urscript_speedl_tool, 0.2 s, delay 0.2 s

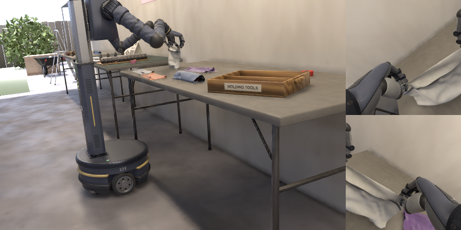R 35 124 2458, 17 98 13, 92 -21 33, 0, tips 16 44 122, 21 58 125, 4 57 124, -12 54 121, -28 56 110. L -33 123 2652, 22 98 1, -92 21 -32, 0, tips 17 -42 122, 21 -58 125, 4 -57 124, -13 -54 122, -28 -55 109. Base. Camera 1086, -2 25 97, 100 8 0

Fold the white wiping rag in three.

speedl(in_tool([-0.007, 0.067, 0.097, 0.06, -0.01, 0.00]), a=5) # right
rq_move(255) # right
set_thumb([0.000, 0.000, 0.000]) # right
set_index([0.000, 0.000, 0.000]) # right
set_middle([0.000, 0.000, 0.000]) # right
set_ring([0.000, 0.000, 0.000]) # right
set_little([0.000, 0.000, 0.000]) # right
speedl(in_tool([-0.010, -0.063, 0.094, -0.05, -0.02, 0.00]), a=5) # left
rq_move(255) # left
set_thumb([0.000, 0.000, 0.000]) # left
set_index([0.000, 0.000, 0.000]) # left
set_middle([0.000, 0.000, 0.000]) # left
set_ring([0.000, 0.000, 0.000]) # left
set_little([0.000, 0.000, 0.000]) # left
set_base([0.000, 0.000, 0.00])
